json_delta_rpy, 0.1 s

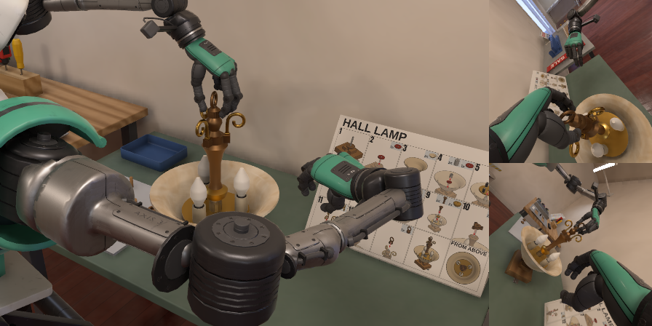R 490 -340 992, 34 47 -81, 0 86 50, 28, tips 15 25 124, 24 68 125, 6 69 125, -10 40 66, -21 39 60. L 493 -68 1085, 0 1 -100, -32 95 1, 33, tips 15 -23 124, 24 -70 125, 6 -70 125, -10 -39 64, -22 -39 58. Base. Camera -200 -813 1504, 64 61 -47, 69 -72 1

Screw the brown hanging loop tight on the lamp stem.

{"right": {"grip": 0.30}, "left": {"position": {"x": -0.1, "y": 0.4, "z": 0.5}, "rotation": {"roll": -0.1, "pitch": 0.1, "yaw": 10.7}, "ring": {"ring_x": 0.2, "ring_y": -0.9, "ring_z": 1.4}, "little": {"little_x": 0.8, "little_y": 0.1, "little_z": 1.0}}}
